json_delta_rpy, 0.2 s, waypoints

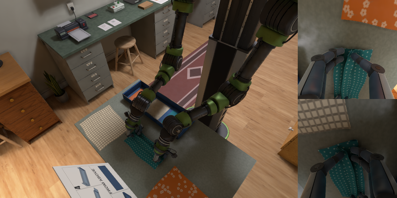R 604 -117 20, 3 0 -100, -100 9 -3, 15, tips 0 -17 145, 12 16 146, -12 16 146. L 601 89 19, 6 0 -100, 100 2 6, 16, tips 0 17 145, 12 -15 146, -12 -16 147. Base. Camera 866 350 950, -41 -49 -77, -71 70 -7

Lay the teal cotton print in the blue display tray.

{"right": {"position": {"x": -0.2, "y": -0.1, "z": -4.7}, "grip": 0.13, "thumb": {"thumb_x": 0.0, "thumb_y": -0.9, "thumb_z": 0.0}, "index": {"index_x": 0.0, "index_y": 0.6, "index_z": 0.5}, "middle": {"middle_x": 0.0, "middle_y": 0.0, "middle_z": 0.4}}, "left": {"position": {"x": -0.1, "y": -0.2, "z": -2.6}, "thumb": {"thumb_x": 0.0, "thumb_y": 0.2, "thumb_z": 0.0}, "index": {"index_x": 0.0, "index_y": -1.7, "index_z": -0.7}, "middle": {"middle_x": 0.0, "middle_y": -0.3, "middle_z": -0.6}}, "base": {"forward": -0.2, "left": 0.1, "turn_left": 0.0}}
